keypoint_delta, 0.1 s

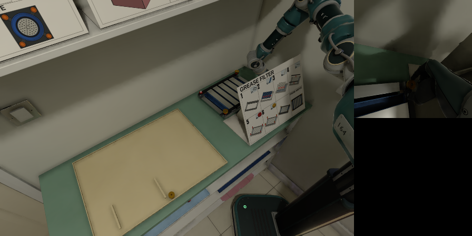R 453 743 845, 0 100 0, 100 0 2, 16, tips 15 24 124, 15 68 125, 7 43 74, -10 40 66, -21 39 59. Base. Camera 1649, -5 76 65, 100 7 0

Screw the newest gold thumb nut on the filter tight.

R500500500504500500495500500t500503500i500496500m500500500r500500500l500500500 B500500500
